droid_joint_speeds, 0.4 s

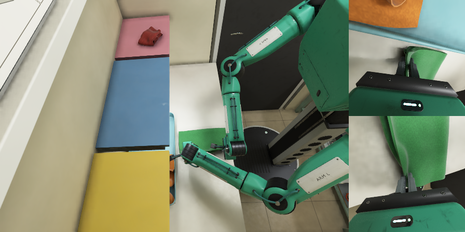R joints 58 -12 -113 68 61 -85 91, 423 118 20, 7 -33 -94, 1 -94 33, 7. L joints 38 23 -57 68 58 -64 36, 636 131 20, 9 -32 -94, 6 -94 33, 11. Torso joints 827. Base. Camera 631 468 1027, 6 -50 -86, -100 2 -8

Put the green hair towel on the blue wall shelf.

[0.16, 0.12, 0.05, 0.32, 0.08, -0.12, 0.11, 0.96, 0.07, 0.05, -0.03, 0.23, -0.01, -0.13, 0.19, 0.94, -0.001, 0.000, 0.000, 0.000]
